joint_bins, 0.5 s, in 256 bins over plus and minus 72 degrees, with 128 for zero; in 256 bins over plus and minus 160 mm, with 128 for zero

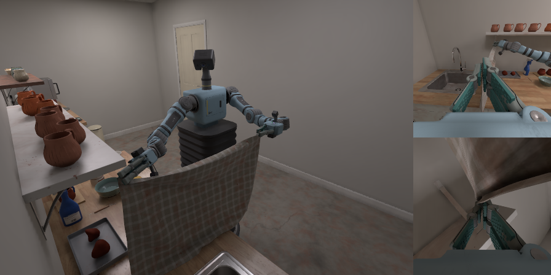R joints 33 59 65 160 37 -89, 477 -768 1305, 54 -84 4, 73 49 48, 2. L joints 66 -16 35 83 -72 101, 558 -159 1295, 7 -100 6, -100 -7 0, 2. Torso joints 481. Camera 1102 -954 1678, -70 60 -39, 67 74 -4

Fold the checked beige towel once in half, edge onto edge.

105 137 139 124 134 156 0 123 129 125 134 118 118 0 128
